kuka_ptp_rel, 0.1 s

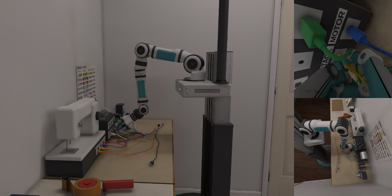R joints 21 69 116 -19 -57 -146, 582 -127 47, 79 -1 -61, -49 60 -64, 24, tips 0 24 113, 10 -4 143, -15 -18 81, -7 9 143, -7 -3 142. Torso joints 814. Base. Camera 384 1657 561, -1 -99 -15, -100 1 0

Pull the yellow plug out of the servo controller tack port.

PTP_REL {A1 0.09, A2 -0.01, A3 0.17, A4 -0.05, A5 -0.16, A6 -0.08}
GRIP(8.1)
